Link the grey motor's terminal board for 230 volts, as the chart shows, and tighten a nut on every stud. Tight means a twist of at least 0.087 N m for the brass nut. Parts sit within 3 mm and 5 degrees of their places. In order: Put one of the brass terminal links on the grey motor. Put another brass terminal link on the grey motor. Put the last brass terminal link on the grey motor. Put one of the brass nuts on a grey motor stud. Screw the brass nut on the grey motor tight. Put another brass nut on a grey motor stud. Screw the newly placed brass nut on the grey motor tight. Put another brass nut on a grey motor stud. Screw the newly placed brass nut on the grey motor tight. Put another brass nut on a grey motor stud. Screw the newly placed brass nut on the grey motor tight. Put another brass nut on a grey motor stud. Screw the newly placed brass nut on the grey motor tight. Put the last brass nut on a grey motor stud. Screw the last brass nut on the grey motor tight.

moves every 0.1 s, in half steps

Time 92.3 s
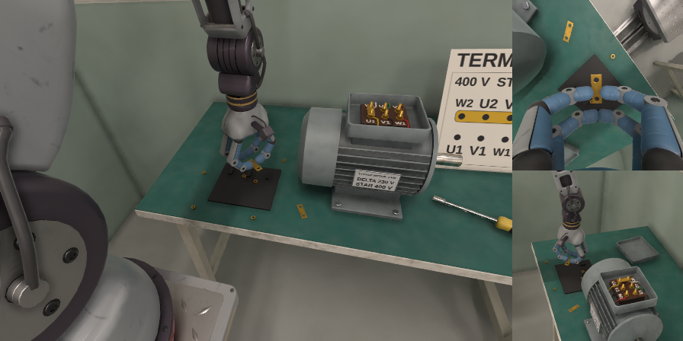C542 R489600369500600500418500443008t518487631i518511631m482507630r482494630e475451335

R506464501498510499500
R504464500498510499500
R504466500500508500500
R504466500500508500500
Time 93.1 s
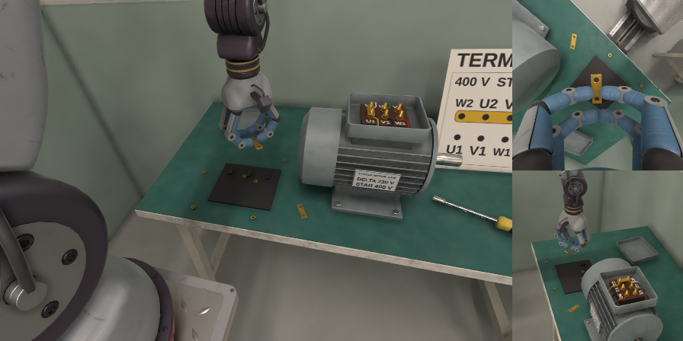C542 R491585369500600500411500455008t518487631i518511631m482507630r482494630e471443323

R509466500500508500500
R512468502500510500500
R516468504500510500500
R519468503499508502500
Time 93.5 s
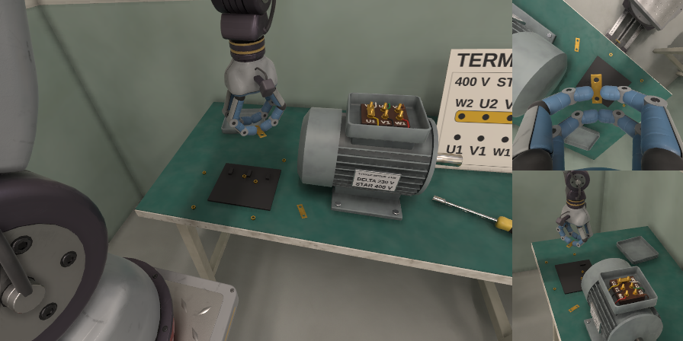C542 R494578370500600500408500461008t518487631i518511631m482507630r482494630e470440318

R519470503500508500500
R520472504500510500500
R523476503500510500500
R528480506500508500500
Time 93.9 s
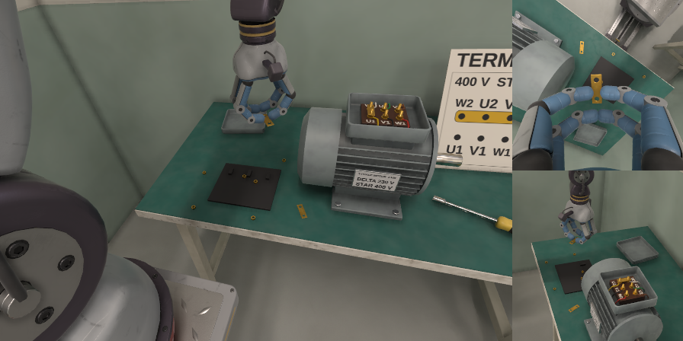C542 R499572370500600500405500468008t518487631i518511631m482507630r482494630e471438315

R530482507498508499500
R530484507498510499500
R530486507500510500500
R531488505500508500500
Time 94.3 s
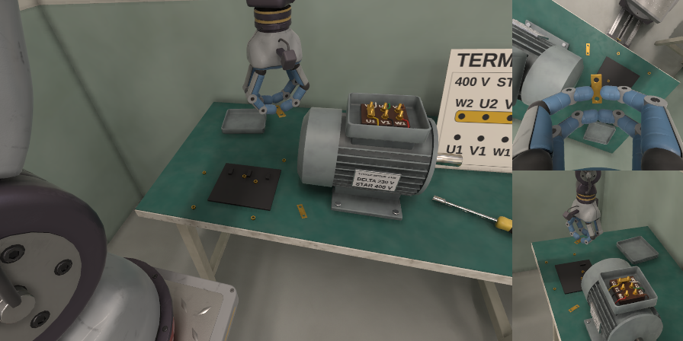C542 R506568372500600500403500474008t518487631i518511631m482507630r482494630e473438314

R534490505500508500500
R534492505500510500500
R536494506500510500500
R535496507501508498500
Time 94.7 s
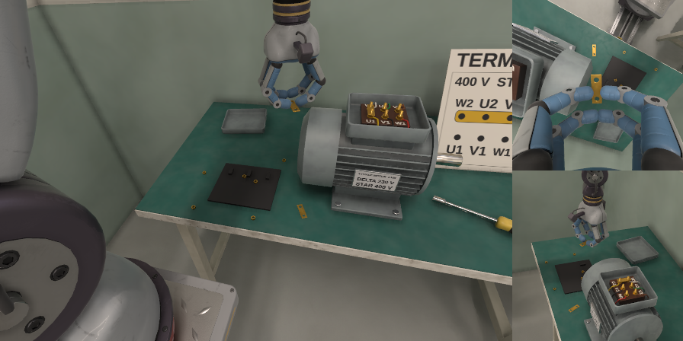C542 R513567373500600500402500481008t518487631i518511631m482507630r482494630e476439315

R536498506501508498500
R536500506500510500500
R536500506500510500500
R533500506500508500500
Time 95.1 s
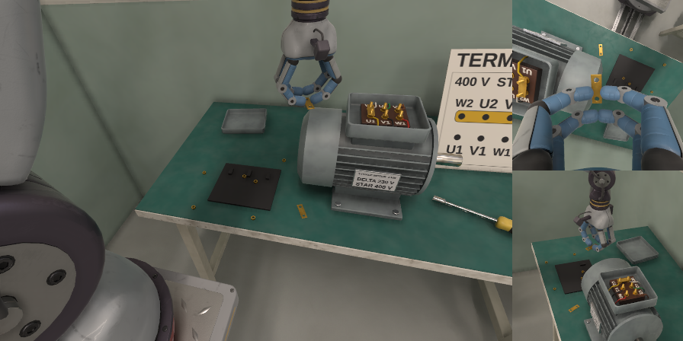C542 R521567374500600500401500488008t518487631i518511631m482507630r482494630e479441316

R533500506500508500500
R535502507500510500500
R536500506500510500500
R536500506500508500500
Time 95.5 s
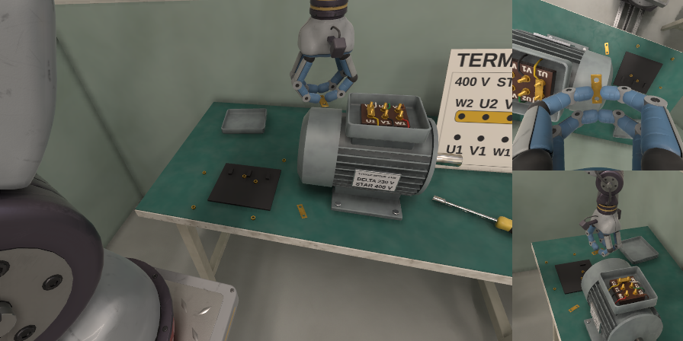C542 R528567376500600500400500494008t518487631i518511631m482507630r482494630e484443318

R536502506500508500500
R536502506501510498500
R534502505501510498500
R534502505500508500500
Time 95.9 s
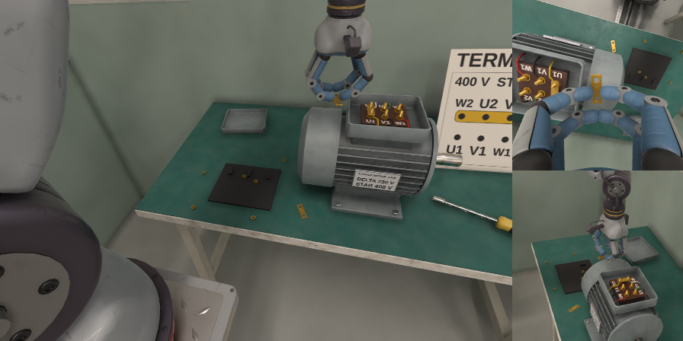C542 R536567377500600500400500501008t518487631i518511631m482507630r482494630e488446319

R536502506500508500500
R536500506500510500500
R536500506500510500500
R536500506500510500500
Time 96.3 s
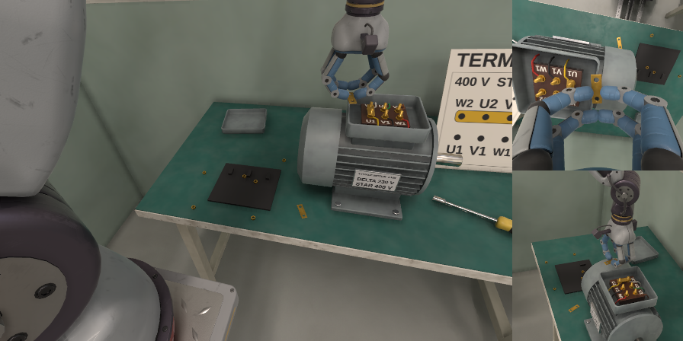C542 R543567378500600500400500508008t518487631i518511631m482507630r482494630e492449321

R536500508500508500500
R536502508500508500500
R535502507501510498500
R536502506501510498500
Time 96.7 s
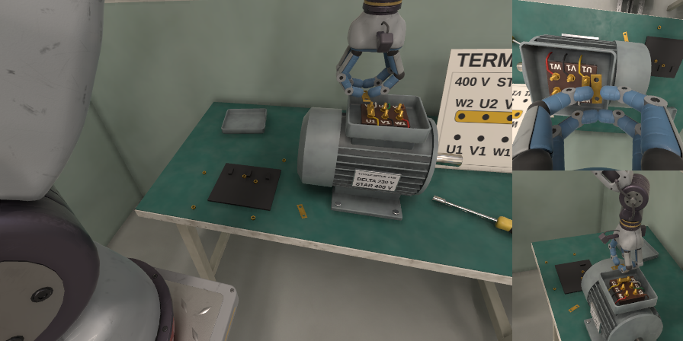C542 R551568380500600500401500515008t518487631i518511631m482507630r482494630e496452322

R536500506500508500500
R536502506500508500500
R536502506500508500500
R534500505500508500500
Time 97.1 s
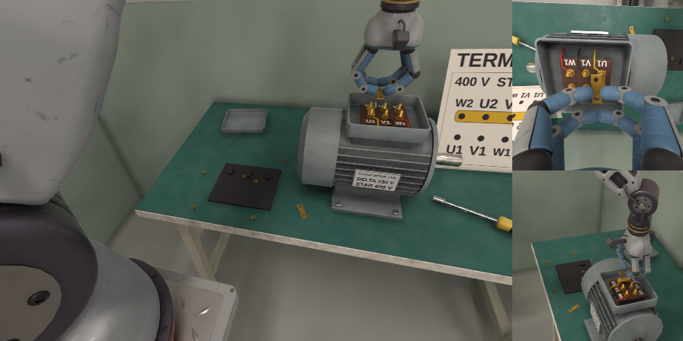C542 R559568381500600500402500521008t518487631i518511631m482507630r482494630e501455324

R527500505500508500500
R522500505501506498500
R519500503501504498500
R512502502500504500500
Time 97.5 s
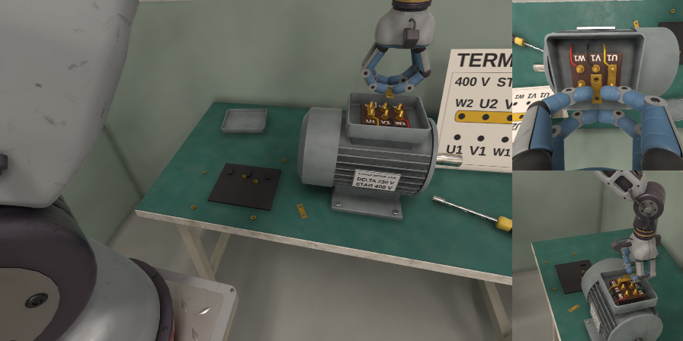C542 R564568381500600501403500525008t518487631i518511631m482507630r482494630e504458325

R508502502
R506500501
hold
hold
hold
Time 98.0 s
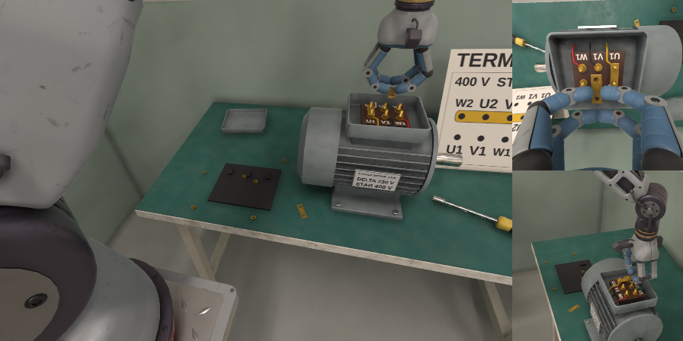C542 R564568382500600500403500526008t518487631i518511631m482507630r482494630e505459325

R497504496
R497508494
R497512494
R495516493
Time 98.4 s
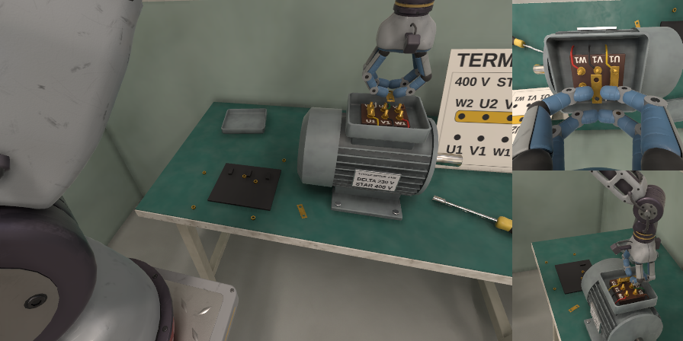C542 R564570381500600500403500526008t518487631i518511631m482507630r482494630e505459325

R496518495
R497516496
R498514499
R498510499
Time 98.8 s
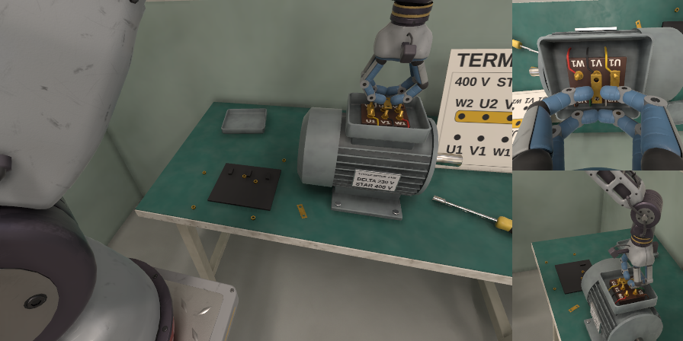C542 R563573380500600500403500526008t518487631i518511631m482507630r482494630e505459325

hold
R500502500
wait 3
R500502500
R501506498
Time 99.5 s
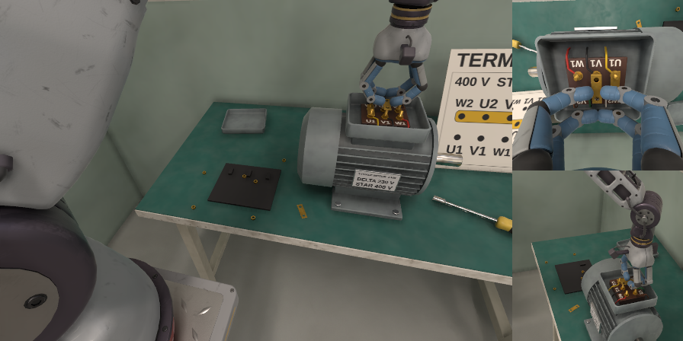C542 R563574380500600500403500526008t518487631i518511631m482507630r482494630e505460325

hold
hold
R500502500
hold
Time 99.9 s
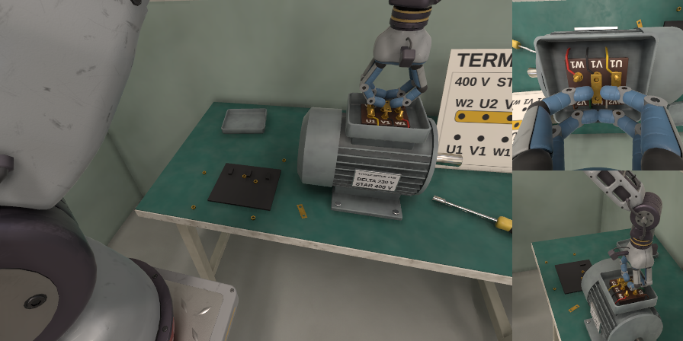C542 R563575380500600500403500526008t518487631i518511631m482507630r482494630e506460326

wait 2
R500502500
hold
R500502500
R500502500
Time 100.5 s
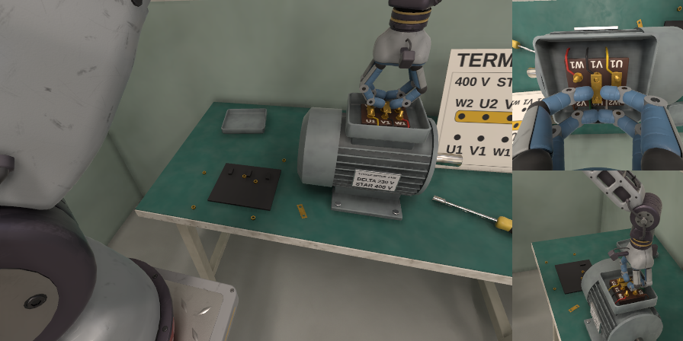C542 R563575380500600500403500526008t518487631i518511631m482507630r482494630e506460326

R499504502
R500504500
R500504500
R500504500
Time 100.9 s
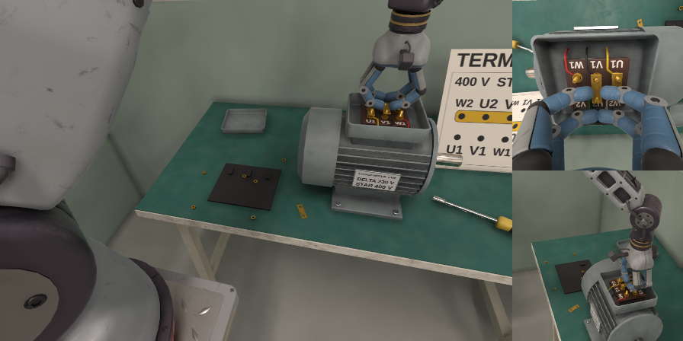C542 R563576380500600500403500526008t518487631i518511631m482507630r482494630e506460326

hold
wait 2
Rt500502499i500497499m500499499r500501499
Rt500500501i500499500m500499500r500501500
Rt500499500i500501500m500501500r500499500
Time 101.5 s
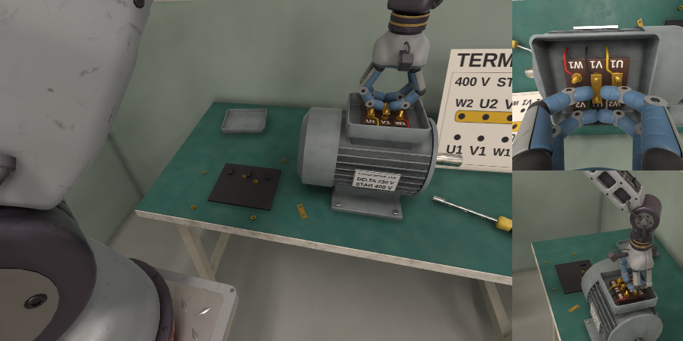C542 R563576380500600500403500526008t518487631i518511631m482507630r482493630e506461326

hold
Rt500498500i500502500m500502500r500499500
Rt500496500i500505500m500507500r500493500
Rm500508500r500491500
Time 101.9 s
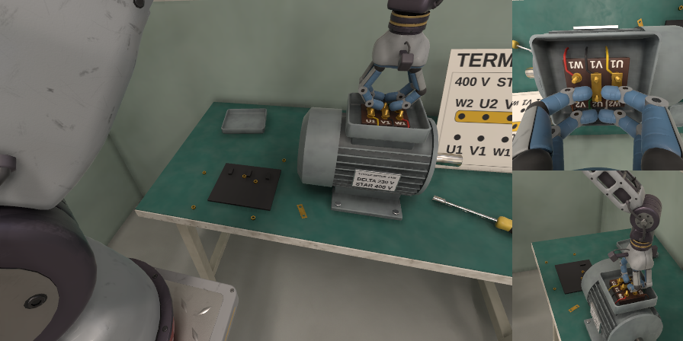C542 R563576380500600500403500526012t518485631i518513631m482509630r482491630e506461326

Rt500498499m500507500
hold
hold
Ri500500499
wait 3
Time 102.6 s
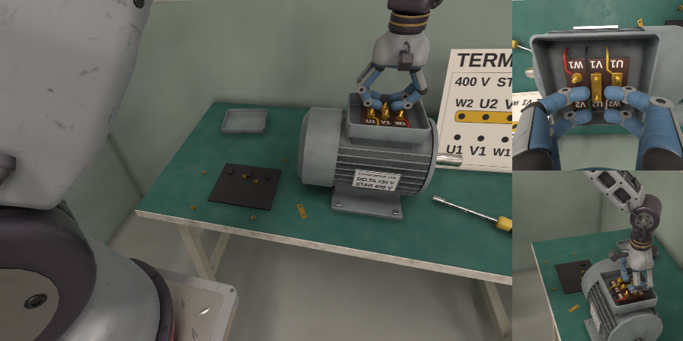C542 R563576380500600500403500526017t518483630i518516630m482516630r482484630e506461326

R500488500t500497500i500504500m500504500r500496500
R500476500
R501464498
R501464498
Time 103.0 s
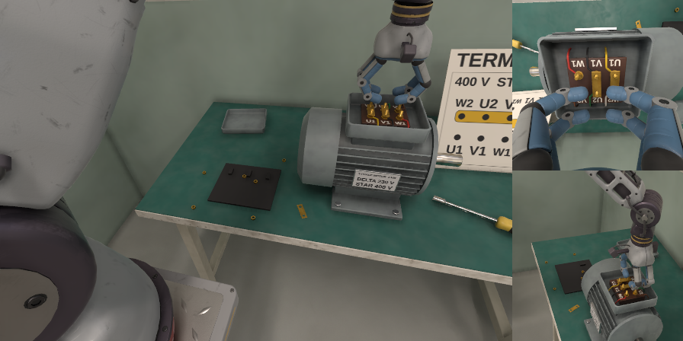C542 R563572380500600500403500526024t518480630i518520630m482520630r482480630e505459325

R501474498
R500492500
hold
hold
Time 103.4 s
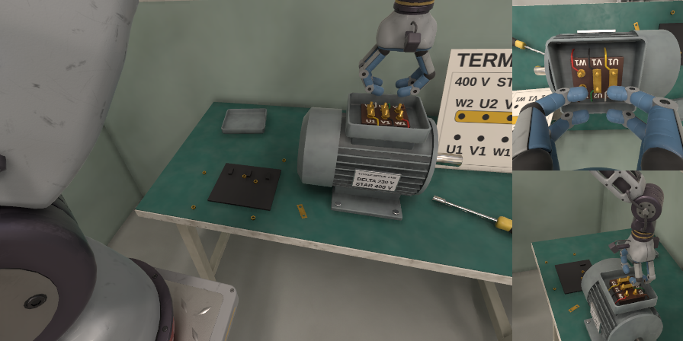C542 R563569380500600500403500526024t518480630i518520630m482520630r482480630e504458324

R494500494
R488500489
R483498482500498500500
R477496476500496500500
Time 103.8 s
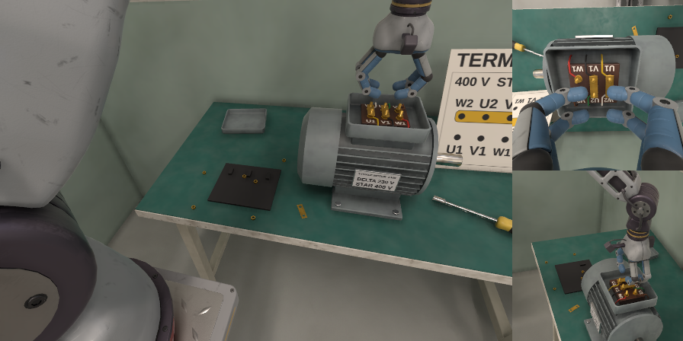C542 R560568377500600500403500525024t518480630i518520630m482520630r482480630e503456322

R467496469500494500500
R461496463500494500500
R454494455499494502500
R448492449500492500500
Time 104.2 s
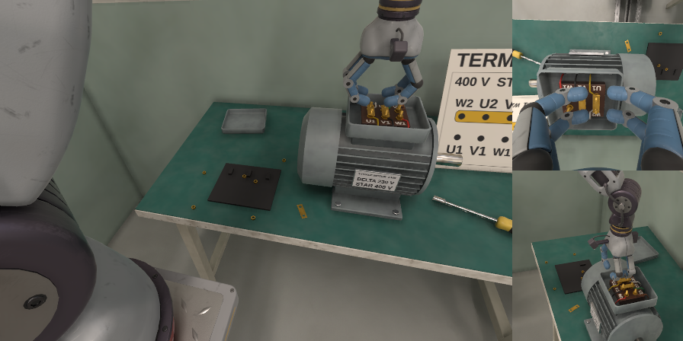C542 R551567368500600500402500520024t518480630i518520630m482520630r482480630e497449317

R444492447498492499500
R443492449497492501500
R444494447499492502500
R445494446500492500500
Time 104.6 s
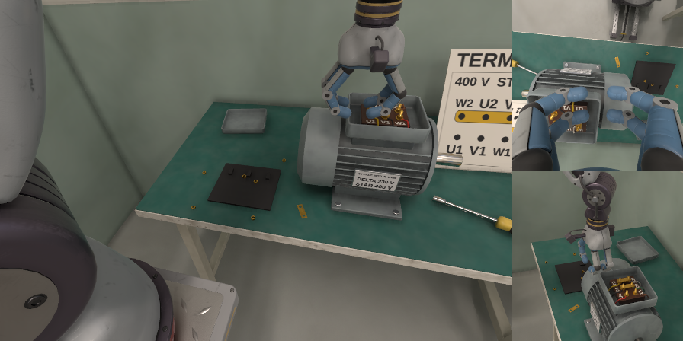C542 R539566357500600500401500514024t518480630i518520630m482520630r482480630e488442309

R446496444500492500500
R445500446499492502500
R446510448499492502500
R451524456500492500500
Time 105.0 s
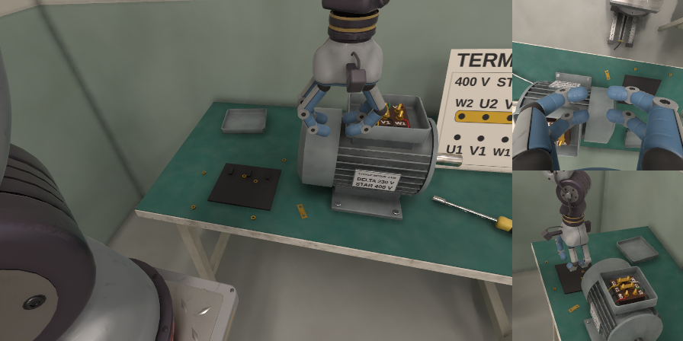C542 R528567345500600500400500508024t518480630i518520630m482520630r482480630e480436302

R460542465500492500500
R466558475499492502500
R478570486499492502500
R488574496500492500500
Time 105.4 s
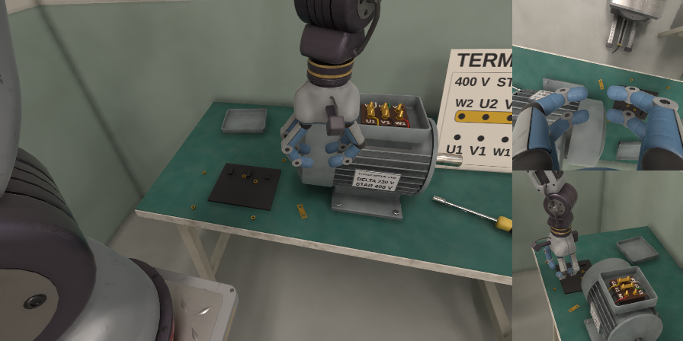C542 R522580341500600500400500502024t518480630i518520630m482520630r482480630e483438304

R497578501500492500500
R499578502500492500500
R498576504500492500500
R497574505500492500500
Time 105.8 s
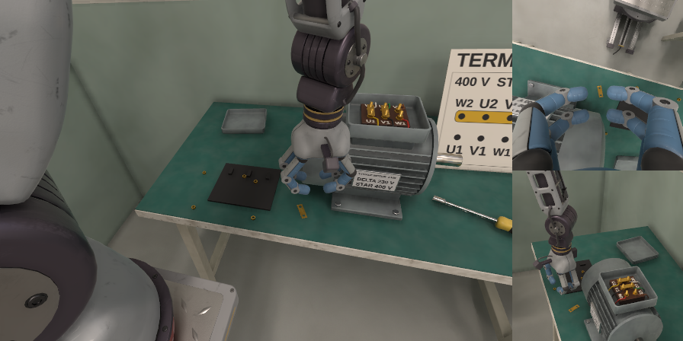C542 R521597341499600500400499496024t518480630i518520630m482520630r482480630e493446314

R497574505500492500500
R499574506501492498500
R499576506501492498500
R499576506500492500500
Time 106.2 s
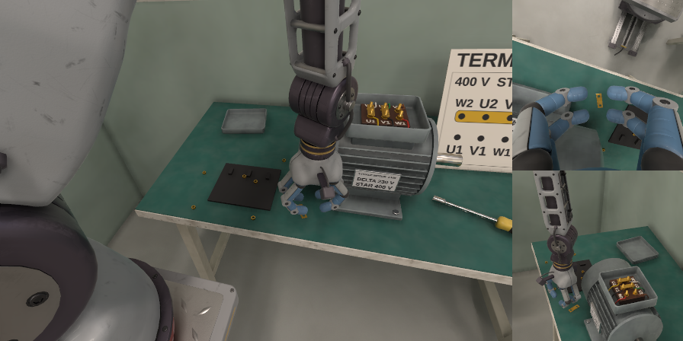C542 R521613343500600500400500490024t518480630i518520630m482520630r482480630e503457325

R499570506500494500500
R498560508500494500500
R500548509
R500540509501496498500
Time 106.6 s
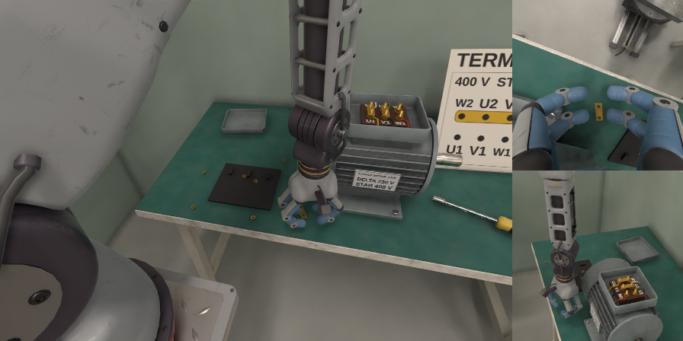C542 R521625344499600499401499486024t518480630i518520630m482520630r482480630e509469333

R499530506501496498500
R497520505
R499510502
hold
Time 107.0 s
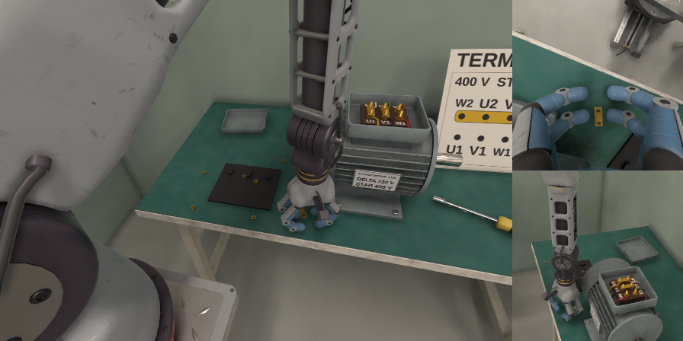C542 R520629345500600500401500485024t518480630i518520630m482520630r482480630e511473336

R500500500
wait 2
R499504502500498500500
R499506506500496500500
R500508509
